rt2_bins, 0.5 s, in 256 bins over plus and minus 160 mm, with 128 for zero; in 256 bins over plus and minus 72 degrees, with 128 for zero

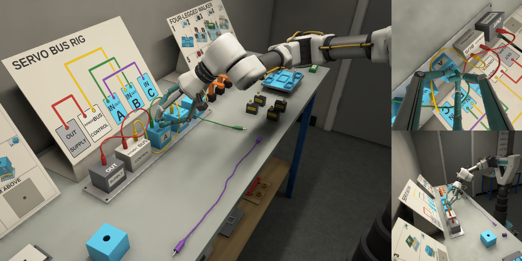R 681 39 100, 62 22 -75, 71 24 66, 12, tips 0 -17 200, -13 -10 185, 3 2 192. Base. Camera 215 673 610, 39 -72 -57, -88 -47 -1

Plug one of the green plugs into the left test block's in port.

0 120 126 133 127 130 128 211 128 125 128 153 144 139 108 136 135 128 128 128
